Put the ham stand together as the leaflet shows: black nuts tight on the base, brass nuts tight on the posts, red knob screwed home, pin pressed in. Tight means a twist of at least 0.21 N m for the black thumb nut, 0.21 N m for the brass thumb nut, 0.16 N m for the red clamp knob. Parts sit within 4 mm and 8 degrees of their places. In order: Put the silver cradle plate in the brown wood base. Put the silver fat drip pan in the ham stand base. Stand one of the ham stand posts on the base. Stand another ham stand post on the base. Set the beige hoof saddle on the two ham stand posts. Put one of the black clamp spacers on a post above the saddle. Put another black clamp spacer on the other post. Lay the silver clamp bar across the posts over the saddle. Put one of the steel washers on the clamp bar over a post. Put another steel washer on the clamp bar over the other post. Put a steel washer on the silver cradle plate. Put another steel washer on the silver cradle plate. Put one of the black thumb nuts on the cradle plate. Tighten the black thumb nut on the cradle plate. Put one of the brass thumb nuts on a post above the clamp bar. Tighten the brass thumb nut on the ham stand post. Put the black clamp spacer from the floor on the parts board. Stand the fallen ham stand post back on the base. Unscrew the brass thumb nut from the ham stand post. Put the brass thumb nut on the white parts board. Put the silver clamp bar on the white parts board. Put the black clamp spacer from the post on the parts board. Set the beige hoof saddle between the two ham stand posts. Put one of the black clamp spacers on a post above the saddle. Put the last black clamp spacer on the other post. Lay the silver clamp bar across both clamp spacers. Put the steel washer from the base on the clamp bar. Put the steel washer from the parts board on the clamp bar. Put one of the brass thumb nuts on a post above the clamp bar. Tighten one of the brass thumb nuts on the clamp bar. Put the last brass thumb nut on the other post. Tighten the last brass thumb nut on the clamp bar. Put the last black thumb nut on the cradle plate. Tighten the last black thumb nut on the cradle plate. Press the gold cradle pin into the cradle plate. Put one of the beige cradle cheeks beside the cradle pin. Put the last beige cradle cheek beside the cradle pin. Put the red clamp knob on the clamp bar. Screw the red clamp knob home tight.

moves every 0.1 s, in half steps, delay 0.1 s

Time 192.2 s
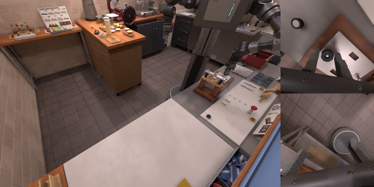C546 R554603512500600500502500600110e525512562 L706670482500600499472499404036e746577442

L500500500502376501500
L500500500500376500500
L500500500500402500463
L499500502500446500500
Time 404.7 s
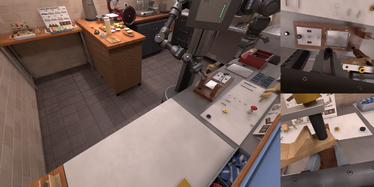C546 R630645432559539430424500435032e547607528 L679607448500600500415500447016e733511442

hold
hold
hold
R502500501
R504502502497500497500
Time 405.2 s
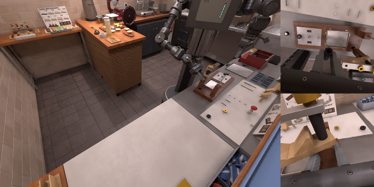C546 R630646432559539430424500435032e548608529 L679607448500600500415500447016e733511442

R504504502
R504504502495500496500
hold
hold
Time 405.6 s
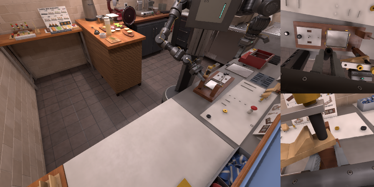C546 R630647432560537429424500435032e549609529 L679607448500600500415500447016e733511442

hold
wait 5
R499500502
R499502502
R499502502
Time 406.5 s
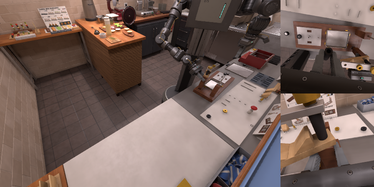C546 R630647432560537429424500435032e549609530 L679607448500600500415500447016e733511442

hold
hold
R499498502500498500500
R500500500
R500502500
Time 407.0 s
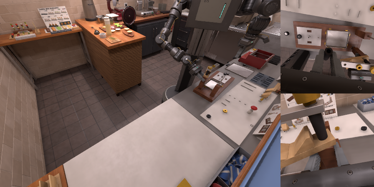C546 R630648432560537429424499435032e549609530 L679607448500600500415500447016e733511442

R502504501
R499506502
R499506502
R499510502
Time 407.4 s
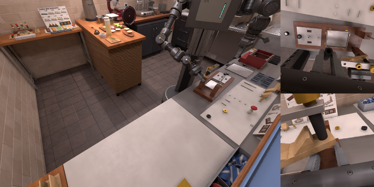C546 R631649432561536429424499435032e550610530 L679607448500600500415500447016e733511442

R500498500
hold
hold
hold
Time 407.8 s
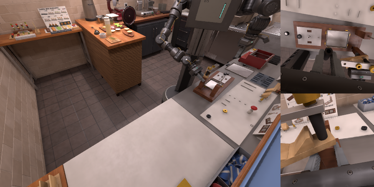C546 R631649432560537429424499435032e550610530 L679607448500600500415500447016e733511442

hold
hold
hold
R499500502
R499502502
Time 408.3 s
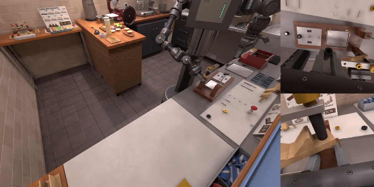C546 R631649432560537429424500435032e550610529 L679607448500600500415500447016e733511442

hold
hold
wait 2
R498502499
hold
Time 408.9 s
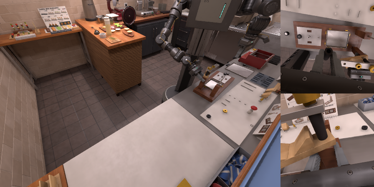C546 R631649432561537429424500435032e550610530 L679607449500600500415500447016e733511442

hold
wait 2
R497502501
R500498500
R500498500
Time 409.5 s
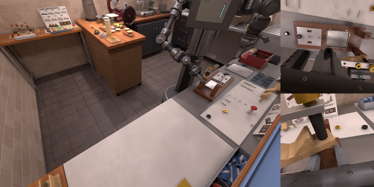C546 R631650432561537430424500435032e550610530 L679607448500600500415500447016e733511442

R500500500
R500500500
R500502500501500498500
R500502500
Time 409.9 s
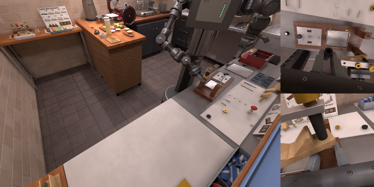C546 R631650432561537429424500435032e550610530 L679607449500600500415500447016e733511442

R502502501
R501502503
R501504503
R501504503
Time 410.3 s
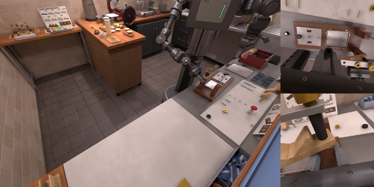C546 R631651432561537430424500435032e551611530 L679607448500600500415500447016e733511442

R500504500
R500504500500500500500
R499504502
R499504502
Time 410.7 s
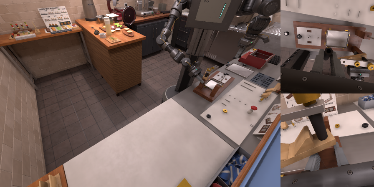C546 R631652432561537430424500435032e551611530 L679607448500600500415500447016e733511442

R499504502500500500500
R499504502
R499504502499502502500
R500506500
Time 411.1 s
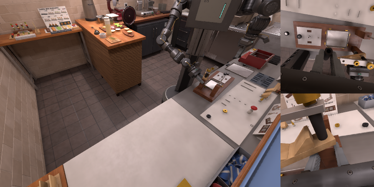C546 R631653432561537429424500435032e552611530 L679607448500600500415500447016e733511442

R500508500
R498506499
hold
R500504500
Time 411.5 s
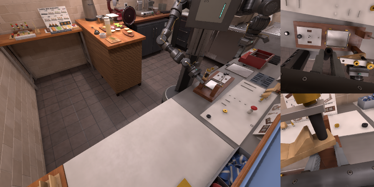C546 R631653433560536429424499435032e552612530 L679607449500600500415500447016e733511442

hold
R499504502502500501500
R500498500501500498500
hold
R500498500 L500500500
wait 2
L507510494496510498500
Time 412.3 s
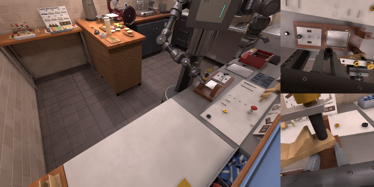C546 R631653433560537429424500435032e552612530 L679607448500600500415500447016e733511442

L515524485492520494500
L527546470484536491500
L534560460478548491500
L539570451471556492500
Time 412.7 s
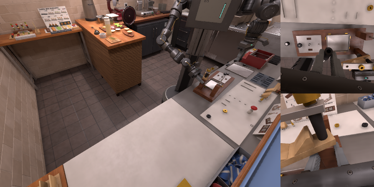C546 R631653433560537429424499435032e552612530 L682613445503600493408500462016e732513441

L542572450469560496500
L540574450468562498500
L538574451467562502500e582592510
L537572452468560504500e610598528
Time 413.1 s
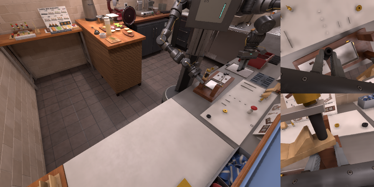C546 R631653432560537429424500435032e552612530 L690627435499596473400500502016e738525439

L535570456469558507500
L533564457472556510500
L531562461473552513500
L530560458474552515500
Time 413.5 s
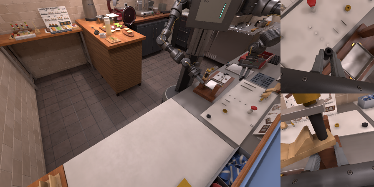C546 R631653432560537429424500435032e552612530 L696641426482590459408500539016e759543446

L531562456475556518500
L532566453474562522500
L534568454474564526500
L535568458476562527500
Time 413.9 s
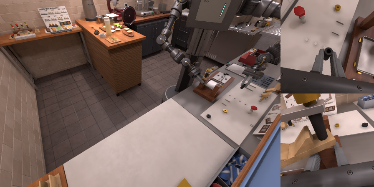C546 R631653433560537429424499435032e552612530 L702654418457580458429499571016e776555460

L532564464480558527500
L527558470484550524500
L516548483489534515500
L508534492494518508500
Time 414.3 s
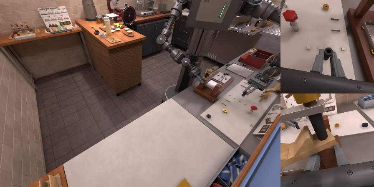C546 R631653432560537429424499435032e552612530 L708667412432566470460500591016e775565461

L501516498
L502504501
hold
hold
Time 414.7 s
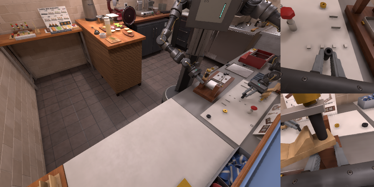C546 R631653432560537429424499435032e552612530 L708670411429564472464500593016e772570461

hold
L500504500
L500508500
L500512500
L500512500
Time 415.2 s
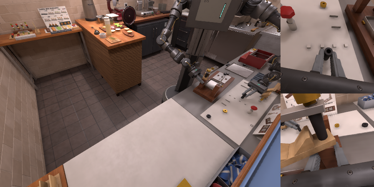C546 R631653432560537429424499435032e552612530 L708671411429564472464500593016e772570460

L500508500
L500506500501498498500
L500506500
L499506502
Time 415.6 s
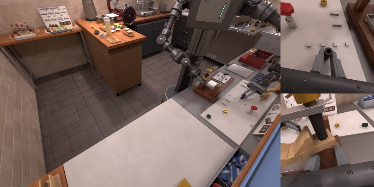C546 R631653432560537429424499435032e552612530 L708673411429565472464500593016e771572460

L499506502
L499500502
hold
hold
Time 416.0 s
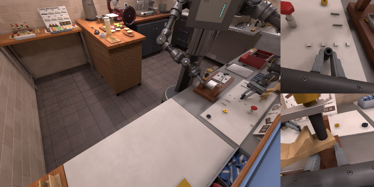C546 R631653433560537429424499435032e552612530 L708673411429565472463500593016e770572460

hold
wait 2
L500500500500500500515
L500500500502500501513
hold
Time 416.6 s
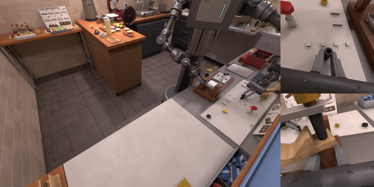C546 R631653432560537429424500435032e552612530 L708673411429565472463500593016e770572460

L499498502
L503494503
L513482505
L524466510
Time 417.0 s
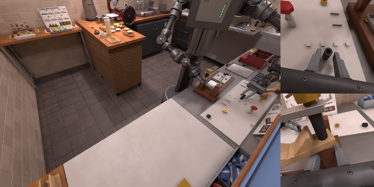C546 R631653432560537429424500435032e552612530 L708673411429565472463499593029e771572460

L531448513
L520436515499504497512
L483428519501518492500
L438426524505532483500e503442486
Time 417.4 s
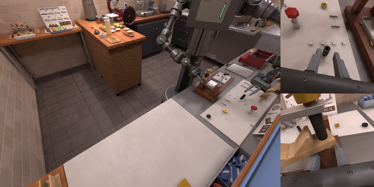C546 R631653432560537429424499435032e552612530 L713664413430565472463500593029e777564463

L402426529506544474500e479448467
L387430533507552468500
L382432536503556467500
L382434536501558466500
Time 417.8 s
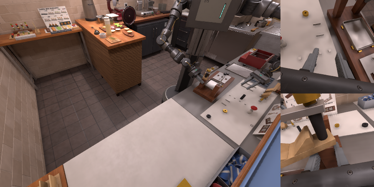C546 R631653432560537429424499435032e552612530 L698651418435576492488500599041e775554458

L384436534497556464500
L385436533495556465500
L383436532490556466500e340424432
L382434529488558467500
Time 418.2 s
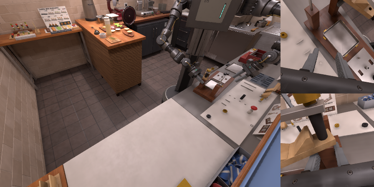C546 R631653432560537429424499435032e552612530 L676638425455588511525500597041e754543443

L383434527485558468500
L383438526482556471500
L381440527477556473500
L382448525476556475500
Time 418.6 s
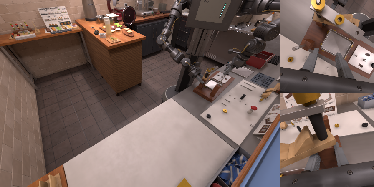C546 R631653432560537429424500435032e552612530 L653626430480597515559500581041e720528435

L391466522477552477500
L409488517479544483500
L442510511485528489500
L472520506493514497500
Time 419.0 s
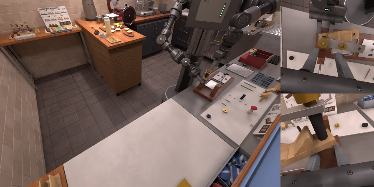C546 R631653432560536429424500435032e552612530 L632619434498600503583500555041e687519441

L495516502
L501506498
hold
L499500502
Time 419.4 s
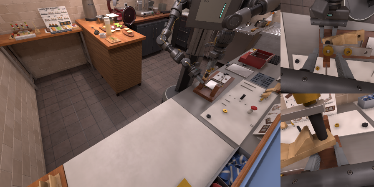C546 R631653432560537429424500435032e552611530 L628622434500600500587500550041e681520442

hold
L501508503498500499500
L505520504
L505530504
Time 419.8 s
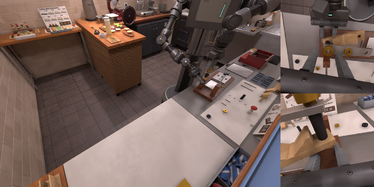C546 R631653432560536429424500435032e552612530 L628622434500600500587500550041e681521442

L504530502
L502522501
hold
hold
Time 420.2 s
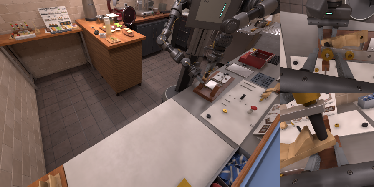C546 R631653432560537429424500435032e552611530 L629627435500600500587500550041e681524441

L499498502500500500460
L500498500500500500460
L500498500500500500460
L500500500500500500465
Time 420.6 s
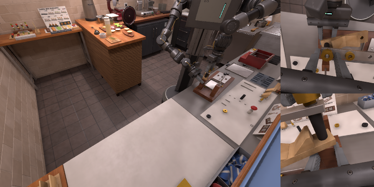C546 R631653432560537429424500435032e552612530 L629628435500600500587500550028e681525441

hold
hold
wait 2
L499500502500452500500e501508498
L499500502500406500500
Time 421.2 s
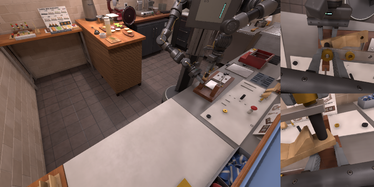C546 R631653432560537429424500435032e552611530 L629628435500600500586500551026e681525441

L500500500500376500500
L502500501500374500500
L502500501500374500500
L502500501500372500500
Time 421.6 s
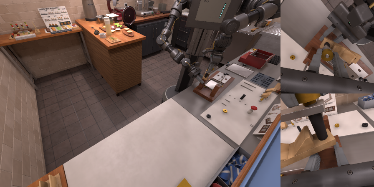C546 R631653432560536429424500435032e552612531 L629628435500600500523500597026e682529440

L500500500500372500500
L499500502500372500500e505514498
L499500502498374499500e500500500
L499500502498374499500e497498501
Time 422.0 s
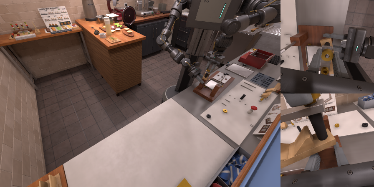C546 R631653432560536429424500435032e552612531 L629628435500600501442499581026e685534439

L500500500499372497500e501500498
L500500500501374498500e501506498
L502500501501372498500e500498500
L502500501501372498500e500500500
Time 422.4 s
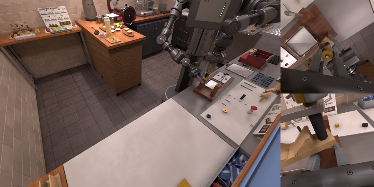C546 R631653432560536429424500435032e552611531 L629627435499600501401499510026e685534439

L501500503499372497500e497496501
L499500502499374497500e498504499
L499500502501374498500e495496502
L502500501500372500500
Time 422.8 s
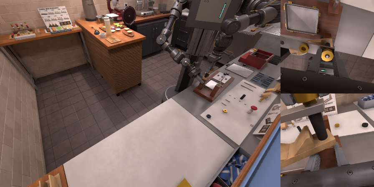C546 R631653432560536429424500435032e552612531 L629627435499600500427499432026e685534439

L502498501500372500500e500498500
L502498501500374500500e500500500
L500500500501374498500e495492502
L499500502501372498500e495498502
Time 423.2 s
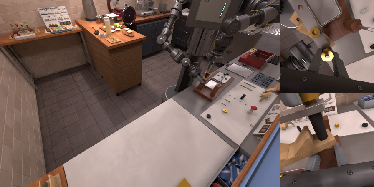C546 R631653432560537429424500435032e552611530 L629627435499600500503500400026e685534438

L499498502500372500500e497498501
L500498500500382500500
L502500501500420500500
L502500501500466500500
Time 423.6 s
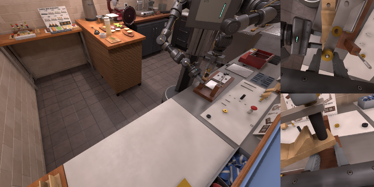C546 R631653432560536429424500435032e552612531 L629627435500600500575500434026e685535439

hold
hold
hold
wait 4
L499498502498500499515
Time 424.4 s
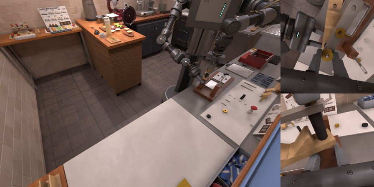C546 R631653432560536429424500435032e552612531 L629627435499600500580500439026e685536438

L499498502498500499510
hold
hold
hold
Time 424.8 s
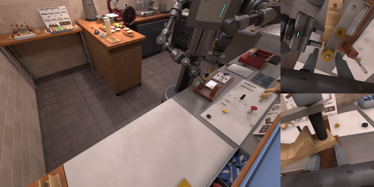C546 R631653432560537429424500435032e552612531 L629627435500600499580500439041e685536438

hold
hold
hold
L501500503500526500500
L501500503500572500500e494478504
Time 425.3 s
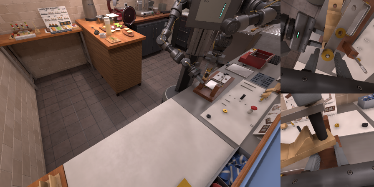C546 R631653432560537429424500435032e552612530 L629627435500600499579500439036e685536438

L502500501500612500500
L500498500500626500500
L500498500501630498500e491468507
L499500502501630498500
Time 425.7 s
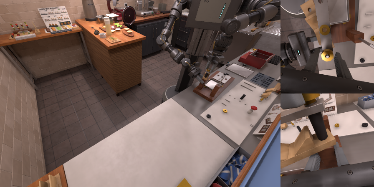C546 R631653432560537429424500435032e552612530 L629627435499600499519500402036e684532439

L499500502500632500500
L499500502502630501500e487468510
L500498500500632500500
L502498501500630500500e491482507
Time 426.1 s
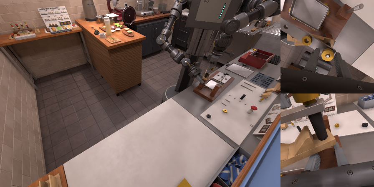C546 R631653432560537429424500435032e552612530 L629627435500600500437500423036e682526441

L502500501500630500500e497492503
L502498501500630500500e503500499
L500498500500630500500e500500500
L500500500500630500500
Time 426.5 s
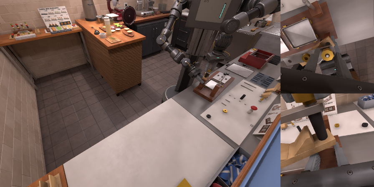C546 R631653432560537429424500435032e552612530 L629627435500600500400500499036e680523442

L500500500500630500500e500500500
L500498500500630500500e503506497
L499500502500630500500
L500500500500632500500e503500499
